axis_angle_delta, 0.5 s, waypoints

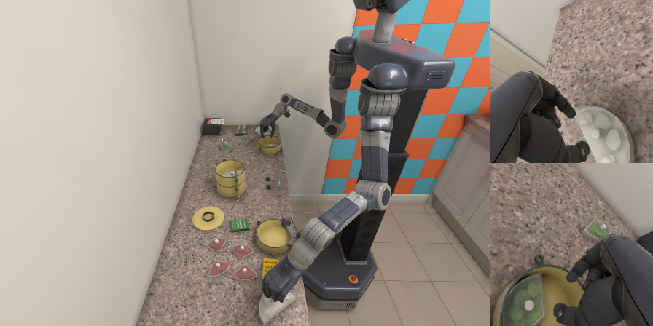R 408 -335 102, 0 -1 -100, 98 18 0, 17, tips 15 24 125, 15 69 126, 7 44 74, -10 41 66, -22 39 59. L 417 601 101, 0 0 -100, -86 -51 0, 19, tips 15 -23 124, 15 -71 125, 6 -43 74, -10 -40 66, -21 -39 60. Base. Camera 474 1012 872, 4 -81 -58, -100 -3 -3

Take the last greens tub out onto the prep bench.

right position: -2.3 1.7 -2.6; rotation: 0.04 0.08 1.00 4.6; gripper: 1.6; thumb: 0.0 0.0 -0.1; index: 0.0 0.0 0.0; middle: 0.0 0.0 0.0; ring: 0.0 0.0 0.0; little: 0.0 0.0 0.0
left position: 0.0 0.0 0.0; gripper: 1.9; thumb: -0.1 0.0 0.0; index: 0.0 0.0 0.0; middle: 0.0 0.0 0.0; ring: 0.0 0.0 0.0; little: 0.0 0.0 0.0
base: 0.0 0.0 0.0
